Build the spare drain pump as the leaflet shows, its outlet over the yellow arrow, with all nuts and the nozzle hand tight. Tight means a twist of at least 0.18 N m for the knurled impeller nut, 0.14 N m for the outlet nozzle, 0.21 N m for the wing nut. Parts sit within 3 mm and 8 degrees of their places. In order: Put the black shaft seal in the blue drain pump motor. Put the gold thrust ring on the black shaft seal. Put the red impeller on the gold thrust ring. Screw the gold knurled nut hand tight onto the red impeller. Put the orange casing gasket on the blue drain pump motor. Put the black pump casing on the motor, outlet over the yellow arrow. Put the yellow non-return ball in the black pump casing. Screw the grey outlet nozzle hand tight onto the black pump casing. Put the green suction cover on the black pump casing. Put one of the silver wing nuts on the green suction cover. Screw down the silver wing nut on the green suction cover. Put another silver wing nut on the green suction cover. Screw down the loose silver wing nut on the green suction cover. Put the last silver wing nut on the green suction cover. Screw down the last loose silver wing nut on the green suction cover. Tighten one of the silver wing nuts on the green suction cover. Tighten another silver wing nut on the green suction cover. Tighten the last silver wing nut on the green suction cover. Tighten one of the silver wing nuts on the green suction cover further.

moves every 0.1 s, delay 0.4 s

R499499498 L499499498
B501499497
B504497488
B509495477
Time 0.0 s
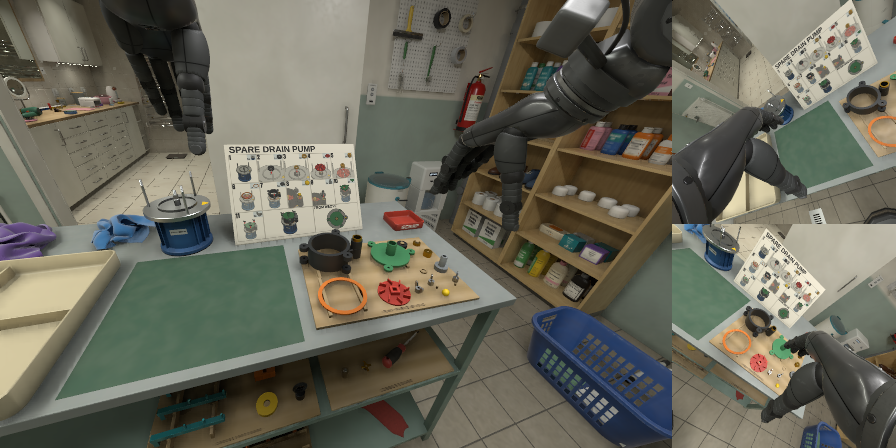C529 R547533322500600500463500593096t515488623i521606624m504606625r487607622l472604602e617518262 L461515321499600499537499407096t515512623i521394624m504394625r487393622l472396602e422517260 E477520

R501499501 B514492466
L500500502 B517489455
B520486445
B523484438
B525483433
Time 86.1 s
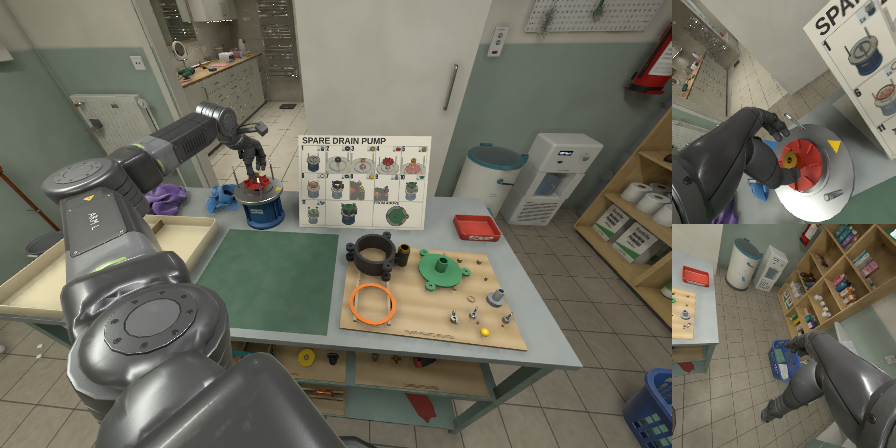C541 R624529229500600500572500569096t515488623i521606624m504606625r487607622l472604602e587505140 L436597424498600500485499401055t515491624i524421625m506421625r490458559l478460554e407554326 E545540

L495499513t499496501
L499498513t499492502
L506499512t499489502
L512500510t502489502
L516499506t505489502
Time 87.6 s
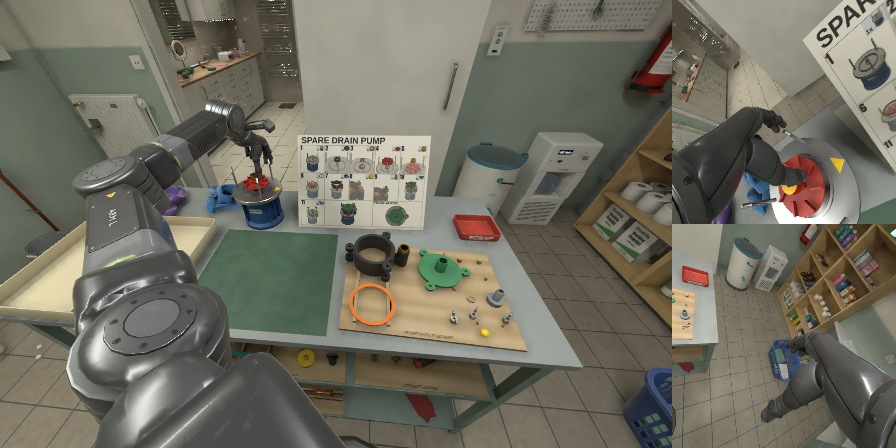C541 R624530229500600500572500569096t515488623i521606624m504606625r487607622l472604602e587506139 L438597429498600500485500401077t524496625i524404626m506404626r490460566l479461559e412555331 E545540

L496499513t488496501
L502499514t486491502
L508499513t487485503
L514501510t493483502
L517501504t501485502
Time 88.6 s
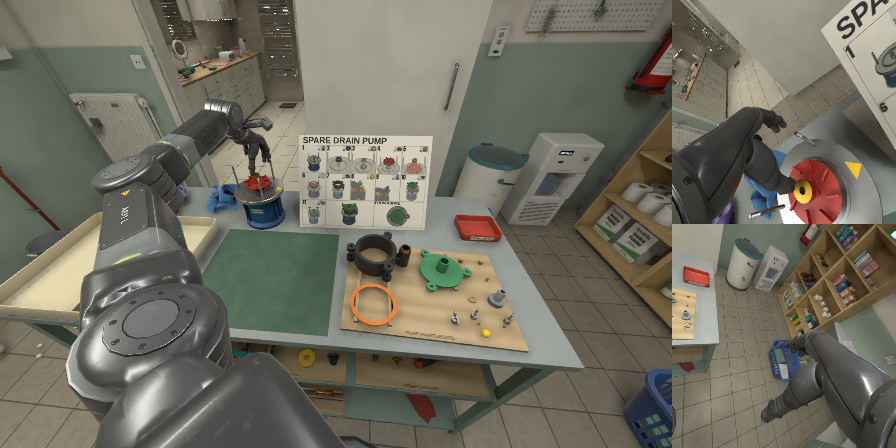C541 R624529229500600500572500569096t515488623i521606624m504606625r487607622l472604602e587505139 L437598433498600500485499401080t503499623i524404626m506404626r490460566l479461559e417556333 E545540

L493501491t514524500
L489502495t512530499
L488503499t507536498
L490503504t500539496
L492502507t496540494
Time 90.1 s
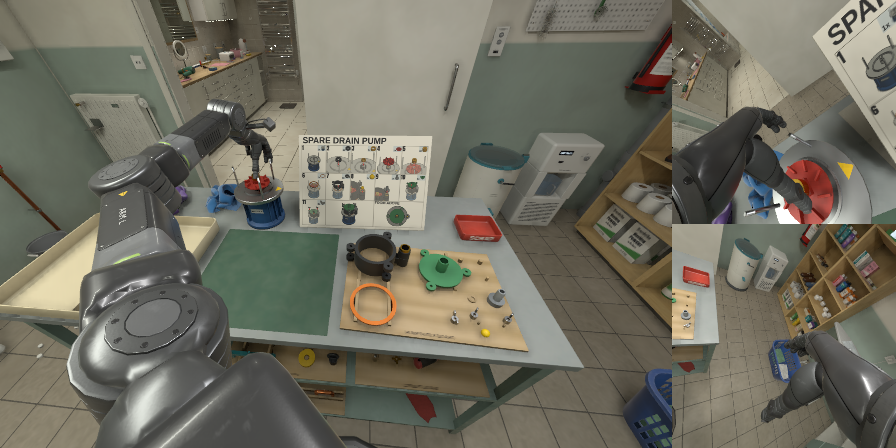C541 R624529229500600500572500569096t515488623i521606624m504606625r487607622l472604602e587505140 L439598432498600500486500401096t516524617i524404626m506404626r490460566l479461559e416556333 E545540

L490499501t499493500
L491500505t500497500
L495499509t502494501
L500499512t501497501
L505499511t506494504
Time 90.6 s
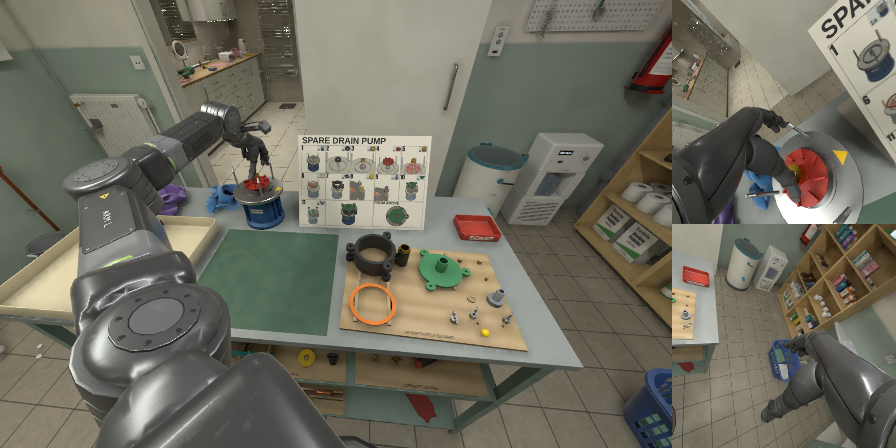C541 R624529229500600500572500569096t515488623i521606624m504606625r487607622l472604602e587505140 L436598428498600500485500401092t508511619i524404626m506404626r490460566l479461559e410555329 E545540

L510499509t506495503
L513499504t507501498
L515499499t507503496
L515499494t510505497
L513498489t513507499
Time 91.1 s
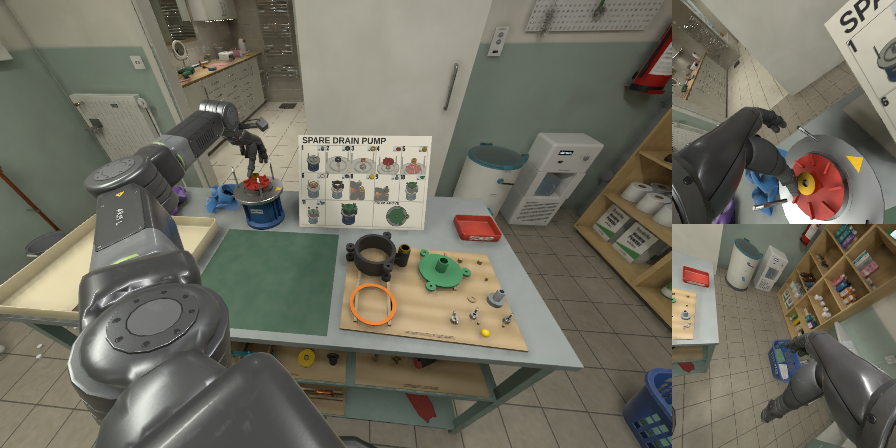C541 R624529229500600500572500569096t515488623i521606624m504606625r487607622l472604602e587506139 L434598433498600500485499401085t507504624i524404626m506404626r490460566l479461559e415556333 E545540

L510498485t515511500
L505499484t517517501
L500501486t522521501
L495503489t521524500
L493504495t526524499
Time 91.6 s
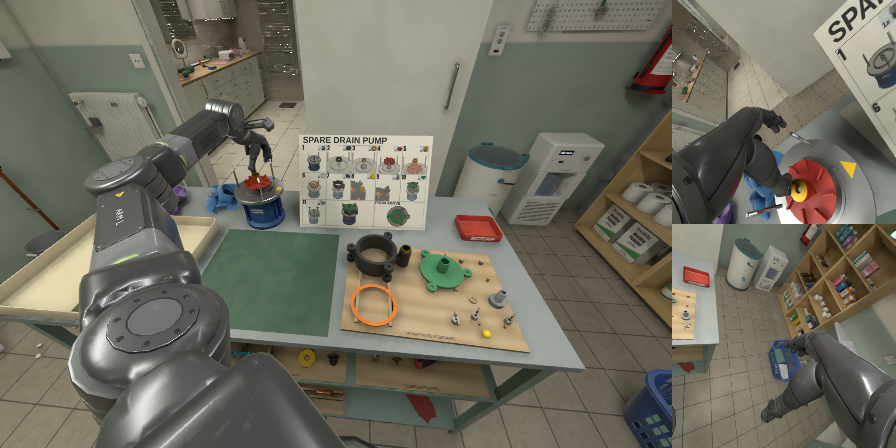C541 R624529229500600500572500569096t515488623i521606624m504606625r487607622l472604602e588506138 L438598431498600500484500401072t502491619i524404626m506404626r490460566l479461559e416556332 E545540

L494504501
L497500509t517505498
L499500512t494492503
L504500512
L508500510t489484506
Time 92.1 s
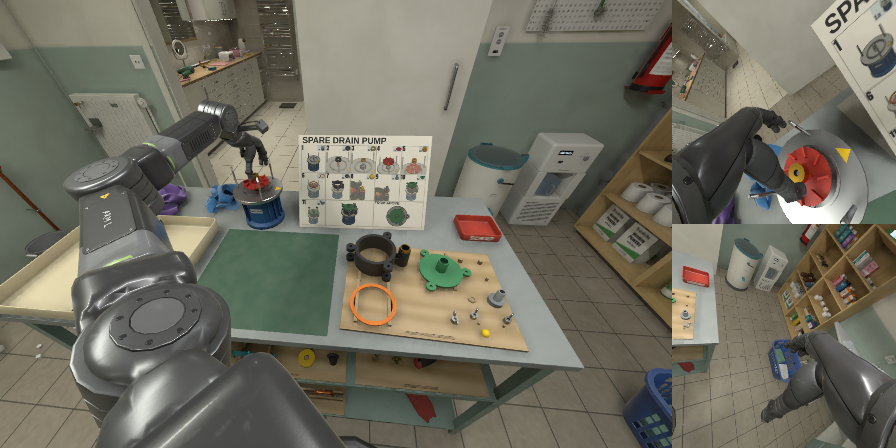C541 R624529229500600500572500569096t515488623i521606624m504606625r487607622l472604602e587506139 L435598428498600500484499401093t522512621i524404626m506404626r490460566l479461559e411555329 E545540

L510500508t488481506
L512502506t487476505
L510502502t489474505
L506502497t487476504
L499500491t487486501
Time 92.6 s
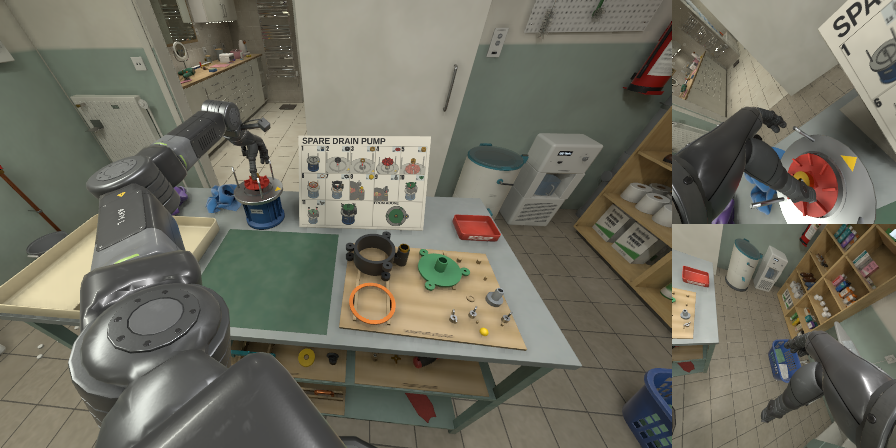C541 R624530230500600500572500569096t515488623i521606624m504606625r487607622l472604602e587506141 L436597433498600499485499401096t525520620i524404626m506404626r490460566l479461559e415556334 E545540

L495499487t489494499
L494499490t490499499
Lt490506499
Lt490512498
Lt490515498
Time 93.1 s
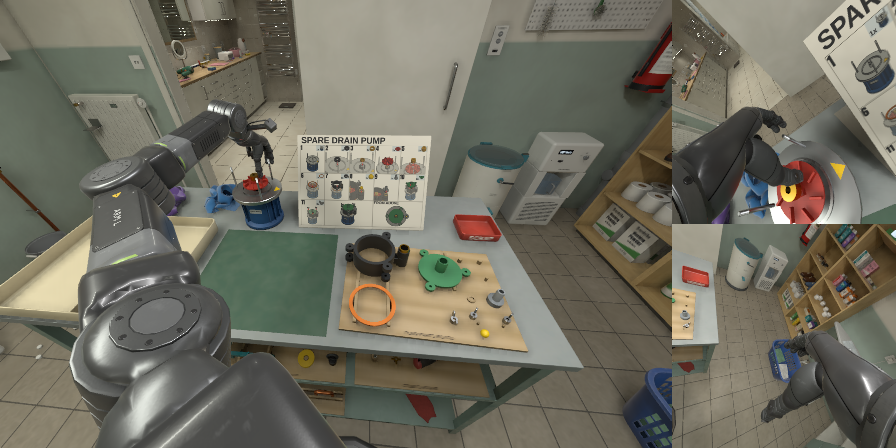C541 R623529229500600500572500569096t515488623i521606624m504606625r487607622l472604602e586505139 L440598430499600500485500401073t516492626i524404626m506404626r490460566l479461559e413556331 E545540

Lt489518497
Lt489519497
Lt489520496
Lt489518496
Lt489514496
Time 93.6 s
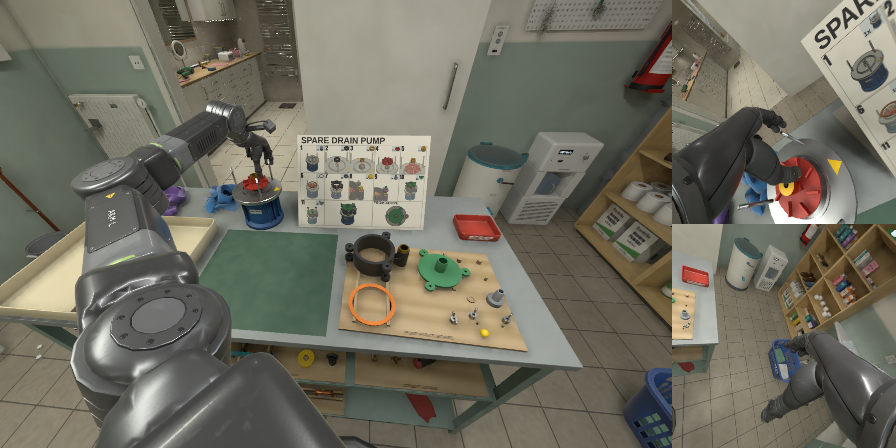C541 R623530229500600500572500569096t515488623i521606624m504606625r487607622l472604602e586505139 L440598429499600500486500401070t516489625i524404626m506404626r490460566l479461559e411555330 E545540

Lt490505497
Lt494499499
L500500500t500496501
L497500498t502494502
L493499497t504492502
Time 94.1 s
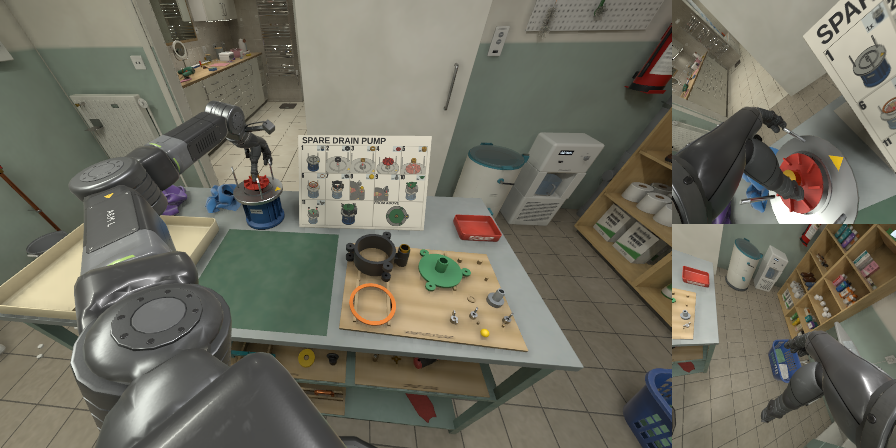C541 R624529229500600500572500569096t515488623i521606624m504606625r487607622l472604602e587506140 L439598429499600500486500401094t508513622i524404626m506404626r490460566l479461559e411555330 E545540

L491499501t505491502
L491500505t505492501
L494499510t504493501
L500499514t503494501
L507500513t504496501
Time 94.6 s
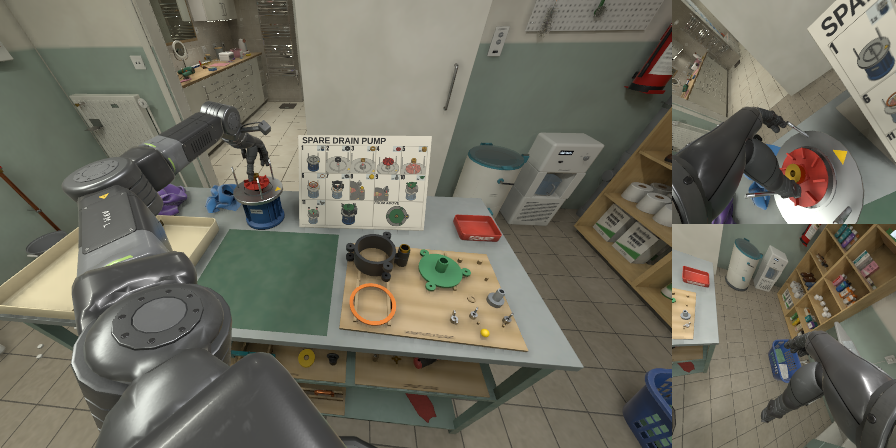C541 R624529229500600500572500569096t515488623i521606624m504606625r487607622l472604602e587506140 L436598428498600500485500401089t509508623i524404626m506404626r490460566l479461559e410555329 E545540

L513499510t505496501
L515498504t506497501
L516498500t508498501
L516499494t511501501
L514500490t514504501
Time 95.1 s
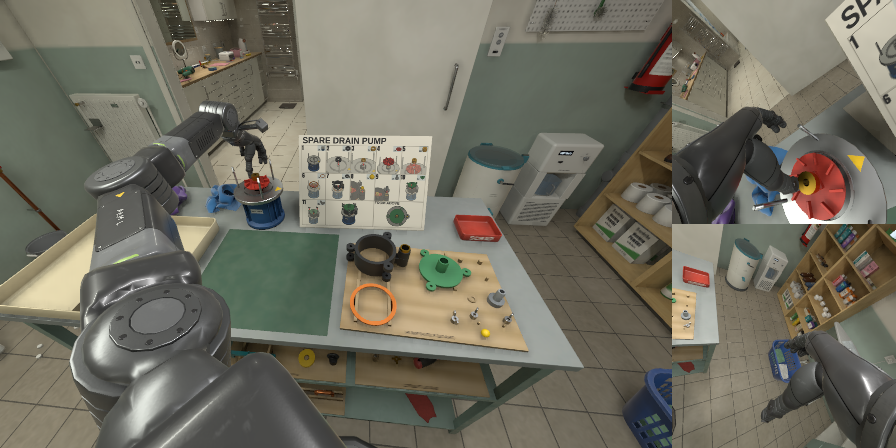C541 R624529229500600500572500569096t515488623i521606624m504606625r487607622l472604602e587505140 L434599433498600500485499401083t510502623i524404626m506404626r490460566l479461559e415556332 E545540

L507501487t514509500
L499500486t508512499
L492499489t501509499
L489499494t499507499
L489499500t497504499
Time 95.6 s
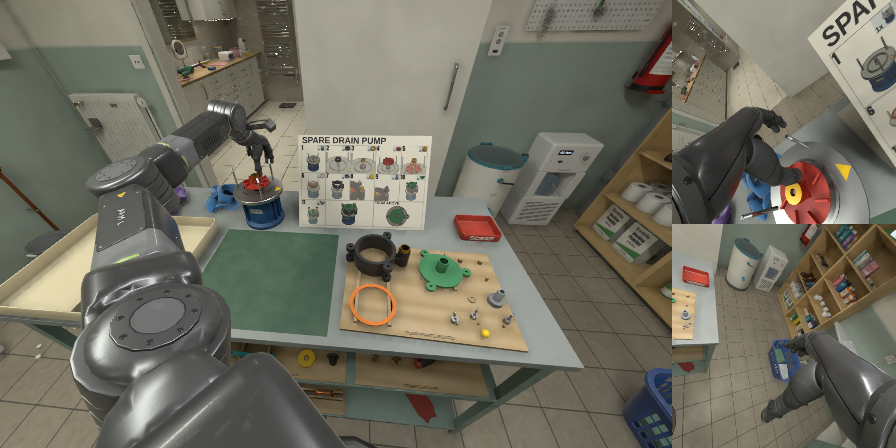C541 R624529229500600500572500569096t515488623i521606624m504606625r487607622l472604602e587506139 L440598431498600500484500401075t519494625i524404626m506404626r490460566l479461559e415556332 E545540

L490500505
L493499510t494498501
L498498514t490495501
L504499515t489490502
L510499514t491485503
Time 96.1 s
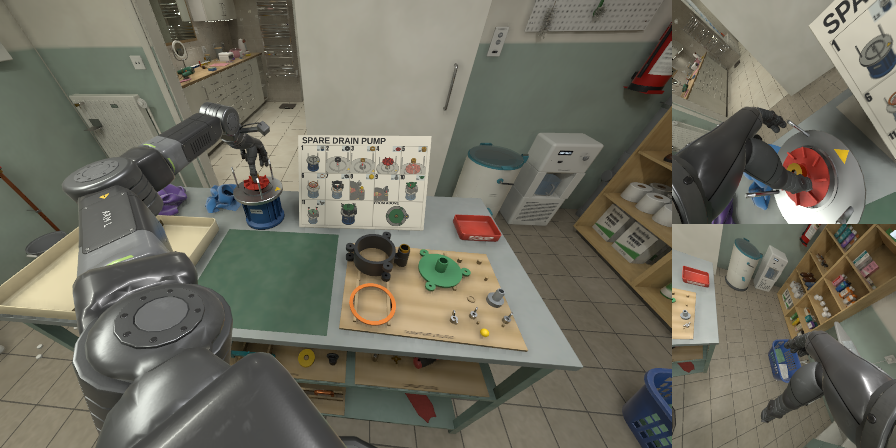C541 R624529229500600500572500569096t515488623i521606624m504606625r487607622l472604602e587505140 L435599428499600500485500401089t525508623i524404626m506404626r490460566l479461559e410555329 E545540

L516501509t498485502
L518500503t503487502
L517498496t507491502
L514498490t511496502
L508498486t512502501
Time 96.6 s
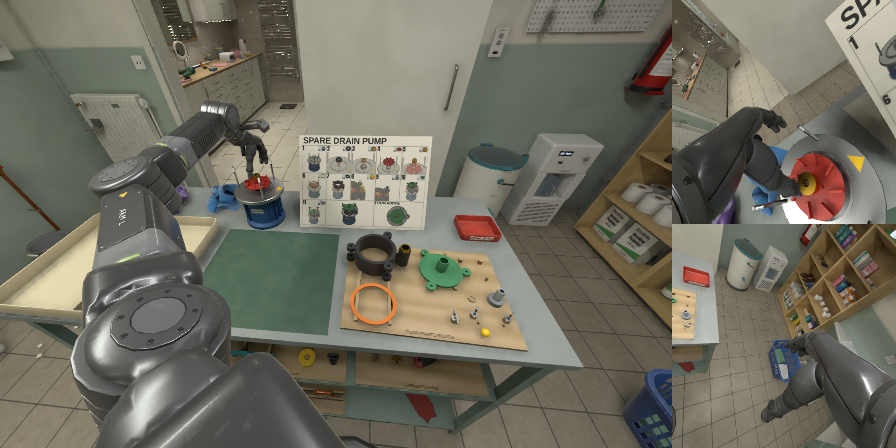C541 R624529230500600500572500569096t515488623i521606624m504606625r487607622l472604602e587505140 L435599434498600500485499401088t508507623i524404626m506404626r490460566l479461559e416557333 E545540

L500499486t512509500
L493501489t508515499
L488501492t503517499
L486501497t497518498
L486500503t494518498
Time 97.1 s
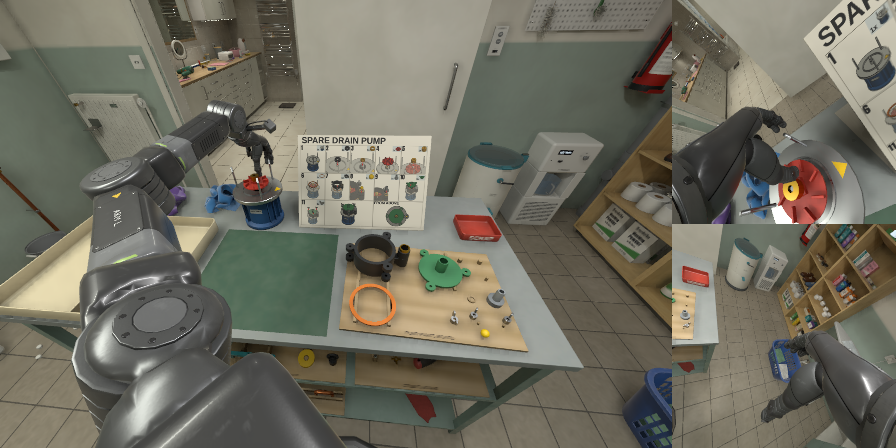C541 R624529229500600500572500569096t515488623i521606624m504606625r487607622l472604602e587506139 L439598430498600500485500401068t515487625i524404626m506404626r490460566l479461559e414556331 E545540

L489499508t491514498
L492499511t487509499
L497499511t483505499
L501499509t480499501
L505498505t478493502
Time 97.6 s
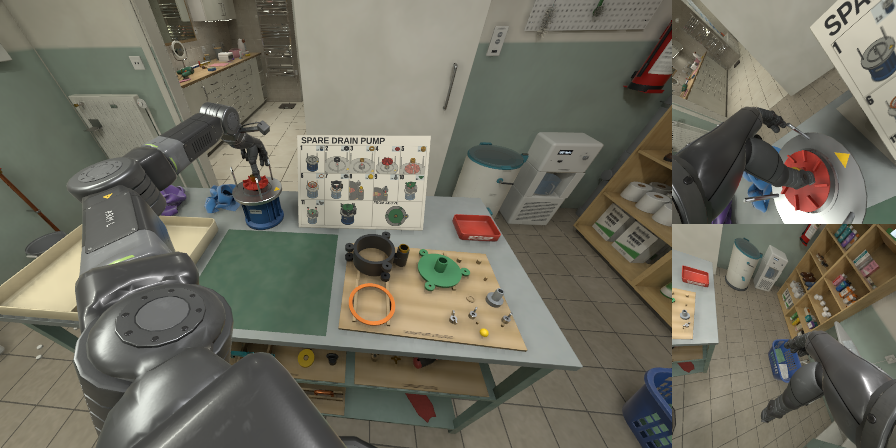C541 R623530229500600500572500569096t515488623i521606624m504606625r487607622l472604602e586505140 L435599429499600500486500401085t533504624i524404626m506404626r490460566l479461559e411555330 E545540

L507498502t478489502
L506499498t478486502
L504500493t479486501
L499499490t480487500
L494499489t482489499
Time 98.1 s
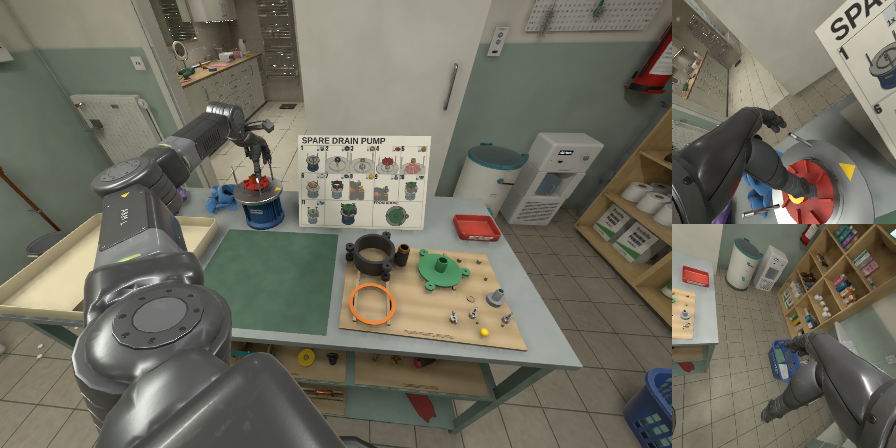C541 R623530229500600500572500569096t515488623i521606624m504606625r487607622l472604602e586506140 L438599433499600500486500401096t527515622i524404626m506404626r490460566l479461559e416557334 E545540

L488500491t484492499
L485500494t485496498
L486500497t484500498
L488501499t482503497
Lt481505497
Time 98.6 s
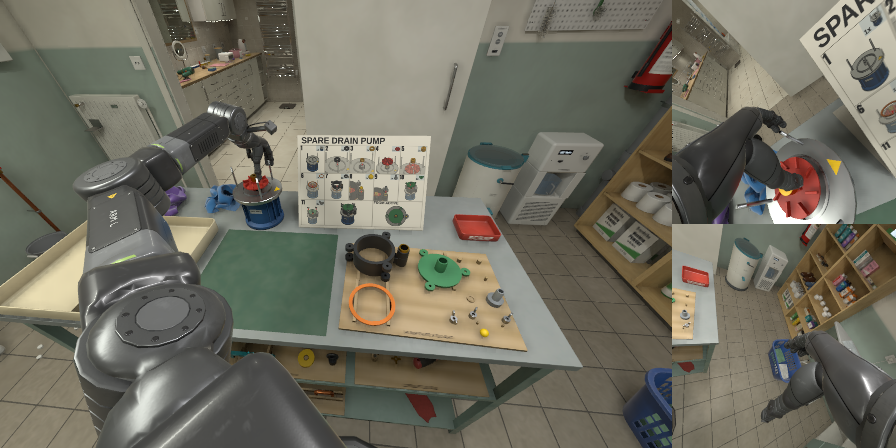C541 R623530229500600500572500569096t515488623i521606624m504606625r487607622l472604602e586506140 L440598429499600500486500401079t515498625i524404626m506404626r490460566l479461559e412556331 E545540

Lt480507497
Lt479508496
Lt478508496
Lt478507496
Lt479503496
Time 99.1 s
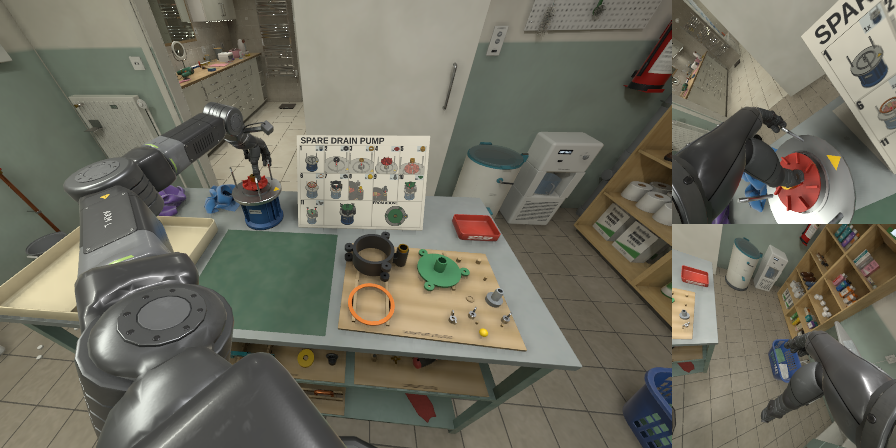C541 R623530229500600500572500569096t515488623i521606624m504606625r487607622l472604602e586505140 L438598428499600500486500401077t518496625i524404626m506404626r490460566l479461559e409555329 E545540

Lt489497498
L502499499t511496503i500502500m500503500
L503498493t517490504i500508500m500509500
L501497488t516487503i500511500m500512500
L499497486t509498501i500510500m500512500
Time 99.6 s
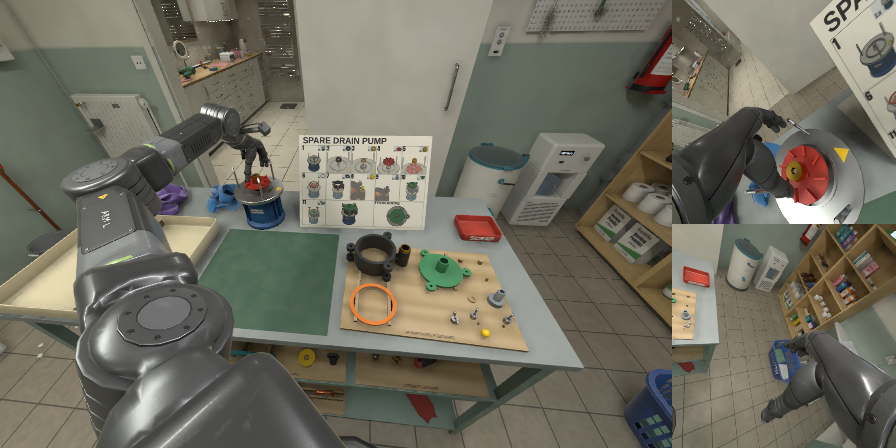C541 R624529229500600500572500569096t515488623i521606624m504606625r487607622l472604602e587506140 L436599428498600500486500401086t497505621i524404626m506404626r490460566l479461559e410555329 E545540

L500498486t505505500i500510500m500512500
L500499486i500511500m500511500
L500498488500496500500i500510500m500506500
L500498492500481500500i500505500m500504500
L501499497499465500500t500495500m500502499
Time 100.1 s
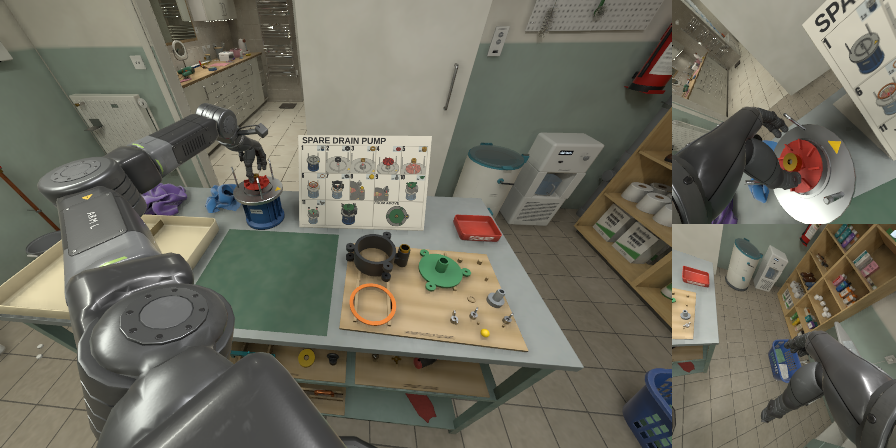C541 R624529229500600500572500569096t515488623i521606624m504606625r487607622l472604602e587506140 L435598423498600500485500401065t514497625i524415626m506418626r490460566l479461559e406553326 E545540

L502499500499455500500t500499500i500501500m500501500
L502499501500451500500t500494500
L502499501500448501500t500491500
L501499501500447501500t500488500e539518531
L501499501500447501500t500487500
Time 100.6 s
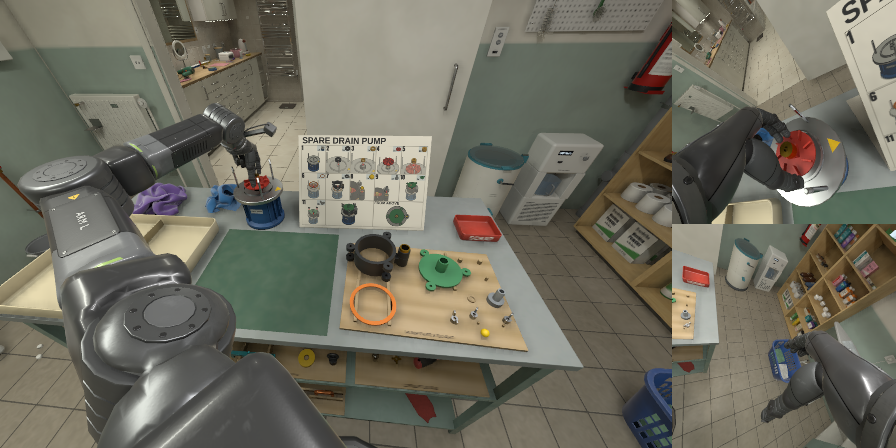C541 R624529229500600500572500569096t515488623i521606624m504606625r487607622l472604602e587506140 L435598419499600499520499402059t515500624i524426626m506427625r490460566l479461559e404551323 E545540

L502499500499447501500t500488500e553509530
L503500498499463501500t500493500i500504499m500504499
L503498498499483501500t500499500i500500499m500500499
Lt500498500i500499500m500499500
L500498499500500500500
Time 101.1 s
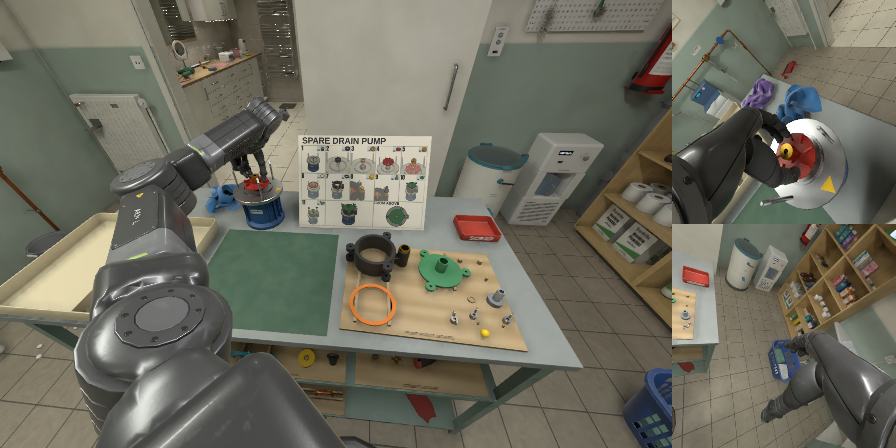C541 R624529229500600500572500569096t515488623i521606624m504606625r487607622l472604602e587505140 L434598419501600499592499460045t515486624i524427626m506427626r490460566l479461559e420559336 E545540

Lt500497500
hold
hold
hold
hold
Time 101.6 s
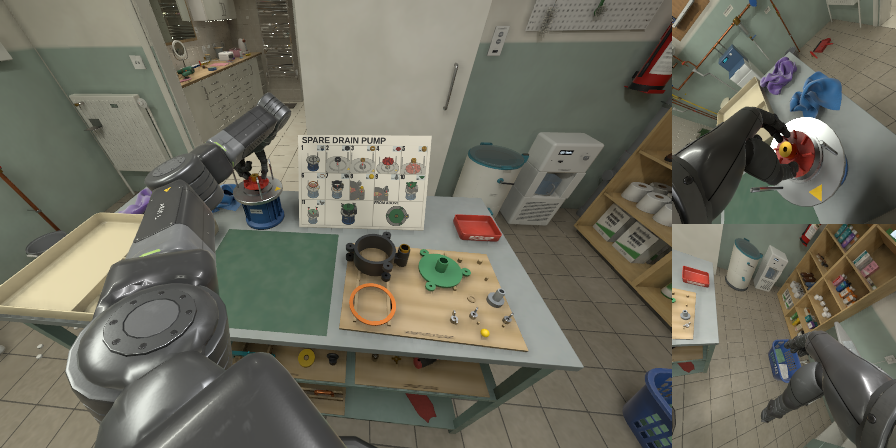C541 R623529229500600500572500569096t515488623i521606624m504606625r487607622l472604602e587505140 L434598419500600499599499483039t515481625i524427625m506427625r490460566l479461559e431560341 E545540

L500498499
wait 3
L500499499t500496500i500504500m500504500
L500499498t500490500i500510500m500510500
L500498498t500488500i500513500m500512500
Lt500496499i500502499m500502499
Lt501488496i499504498m500503497r500500498l500500499
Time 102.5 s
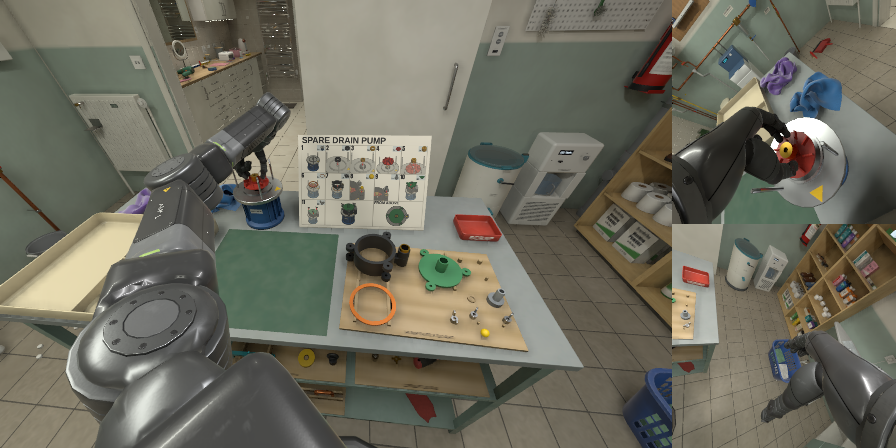C541 R623529229500600500572500569096t515488623i521606624m504606625r487607622l472604602e587505140 L434598419500600498599499483038t515479625i524426626m506427625r490460566l479461559e431560341 E545540

L500499499500502500500t502478492i499508497m499507496r500500497l500500497
L500499499500515500500t503472489i498512496m499511495l501500497
L499499499500529500500r500500497
L498499499500535500500t502473490i498513496m500510497r500500497l501499498
L498499499500536500500t500474490l500500498
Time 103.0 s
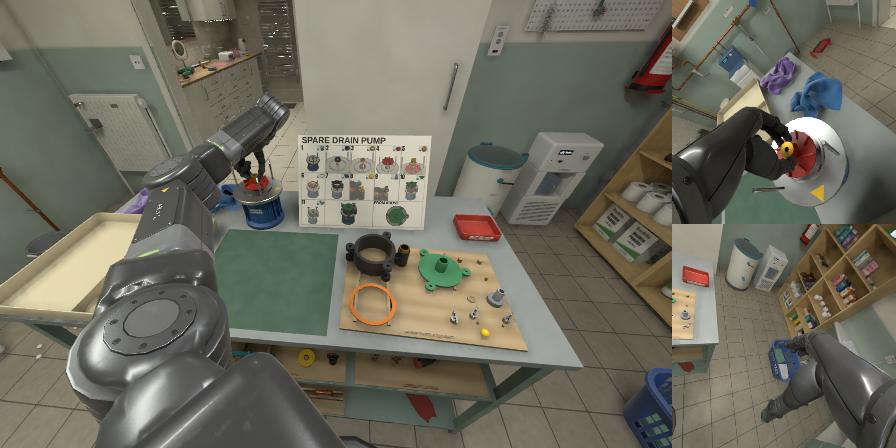C541 R623529229500600500572500569096t515488623i521606624m504606625r487607622l472604602e587505140 L434598418500600498599499483021t515472624i523436625m506436624r490460565l479461559e430560341 E545540

L498499500500537500500t498474490r500500497l500500498
L499499500500537500500t496473489l500500498
L499499500500537500500t494473489m500507497r499499497l500499498
L500499500500536499500
L500499501501527499500t492473489l500499498
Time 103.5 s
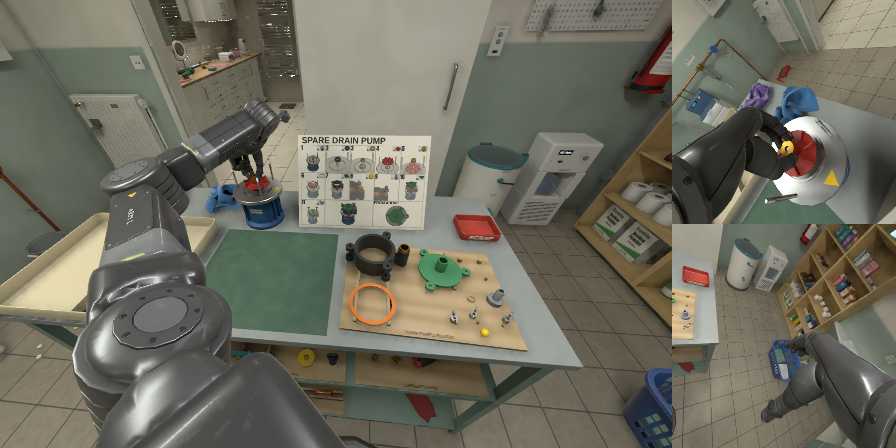C541 R623529229500600500572500569096t515488623i521606624m504606625r487607622l472604602e587505140 L434598418499600498580500439016t520469624i523437625m505440623r491460561l479460555e416558334 E545540

L500499501501519500500
L501499501500514500500t493474489i498516494m501505497r500499499l500499499
L501499501500513500500
L501499501500513500500
L502499501500513500500t492474490m500504498r500499499
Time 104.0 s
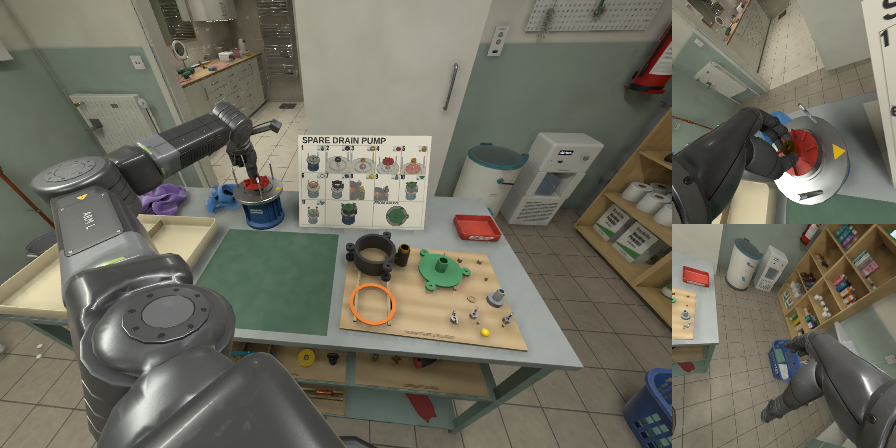C541 R624529229500600500572500569096t515488623i521606624m504606625r487607622l472604602e587505140 L434598418499600499530499405015t520469624i523435625m505441623r490459557l479460552e405552324 E545540

L502499501500513500500
L502499501500513500500
L502499500500499500500t491475489
hold
hold
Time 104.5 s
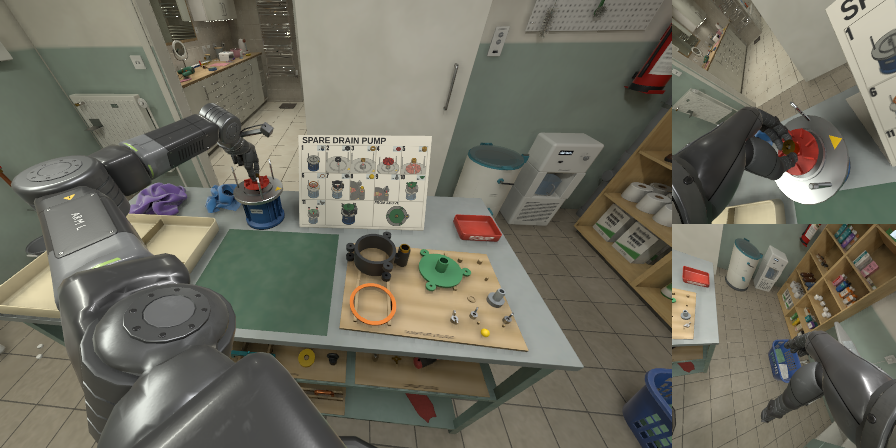C541 R624529229500600500572500569096t515488623i521606624m504606625r487607622l472604602e587505140 L434598418499600499507499400015t520468624i523435625m506441623r490458556l478459551e403550322 E545540

hold
Lt491475489
Lt493479492i499515495
Lt496491497i500506498m500502499
Lt501500500i499500500m500499500
Lt507503500i499498500
Lt505503500i499498500m500497500
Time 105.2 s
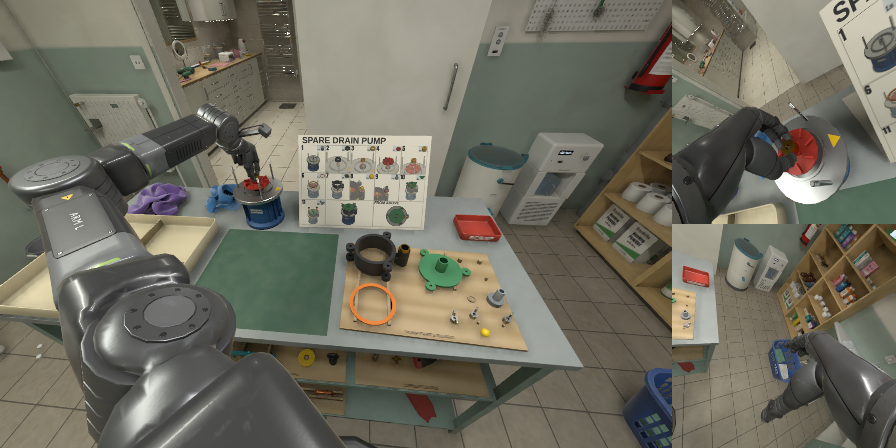C541 R624529229500600500572500569096t515488623i521606624m504606625r487607622l472604602e587505140 L434598418499600499504500400015t518468624i523435625m505441623r490458556l478459551e403550322 E545540

Lt503502500i500498500m500497500
Lt502504500i500496500m500494500r500500501
Lt500509501i500493500m500489502r500502503l500501504
Lt498508501i500496500m501490502r500502506l500501503
Li501498500r500501504l501502506
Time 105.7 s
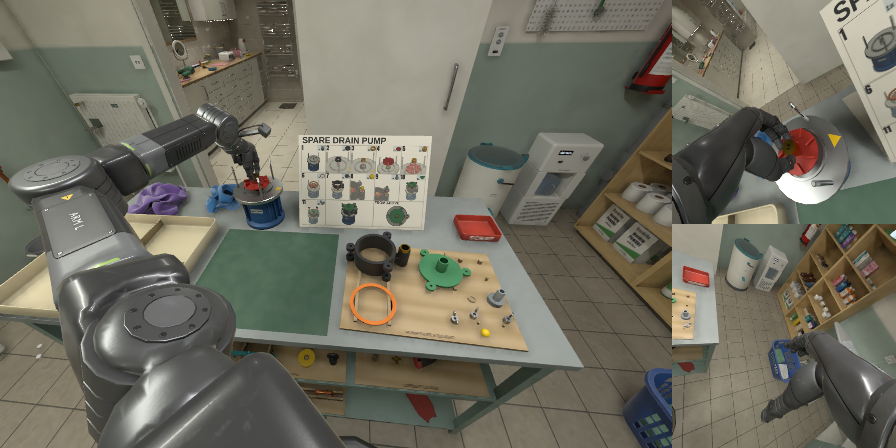C541 R624529229500600500572500569096t515488623i521606624m504606625r487607622l472604602e587505140 L434598418499600499504499400019t516470623i523432625m505440623r490458556l478459551e403550322 E545540

L501498500
L501485500r500500502l501501504
L503469498l500500502
L512465488500506500500r500500502l500500502
L524472477500514500500r500500502
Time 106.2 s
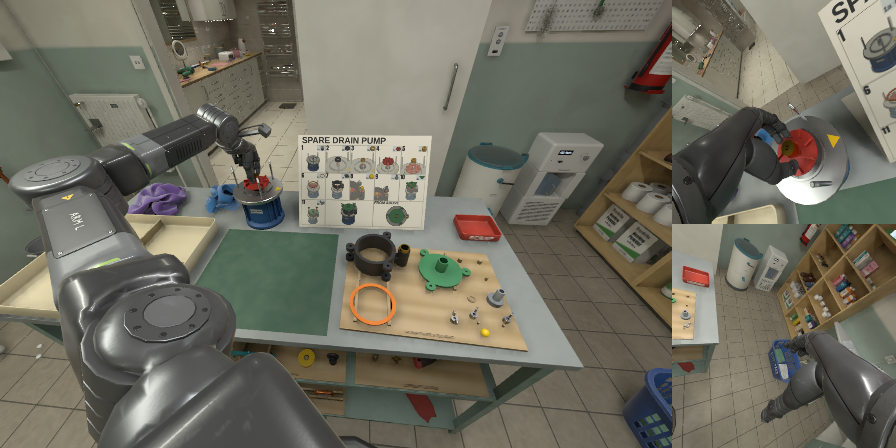C541 R624529229500600500572500569096t515488623i521606624m504606625r487607622l472604602e587505140 L434598418499600499503499400037t516479624i523427625m506428625r490460561l478460555e403550322 E545540

L532488468500520500500r500500502
L536506463500522500500r500500502
L537515461500523500500
L538517460500523499500
L539517460499524499500e492499488
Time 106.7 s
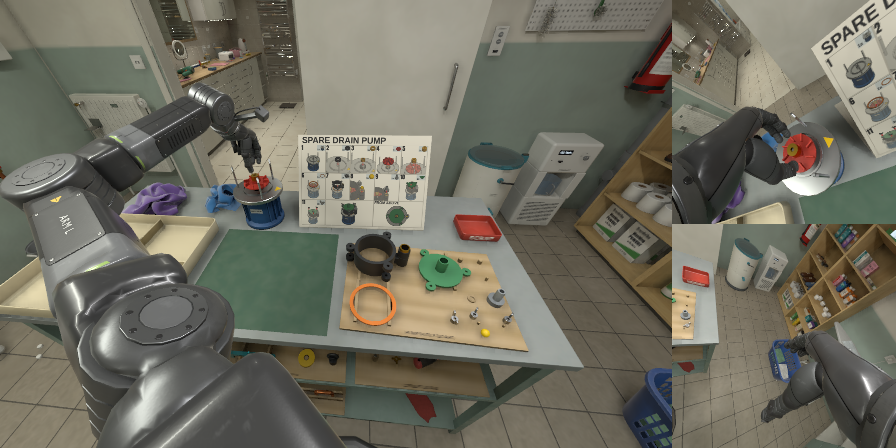C541 R624529229500600500572500569096t515488623i521606624m504606625r487607622l472604602e587506139 L439585413499600500494500400038t516480624i524427625m506427625r490459564l479461559e401549320 E545540

L539517461499524499500
L540516461500523499500
L541516460500523500500
L540516461500523500500
L540516461499524499500
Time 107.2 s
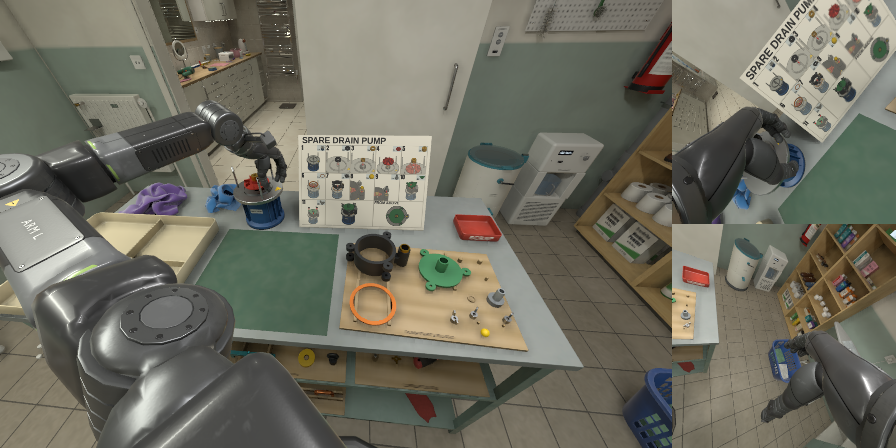C541 R624529229500600500572500569096t515488623i521606624m504606625r487607622l472604602e587505140 L457592392499600501453500412038t516480624i524427625m506427625r490459566l479461560e395545312 E545540

L538516462499523499500
L538515462500523499500
L538516461500523499500
L538517461499523500500
L538517463500523500500
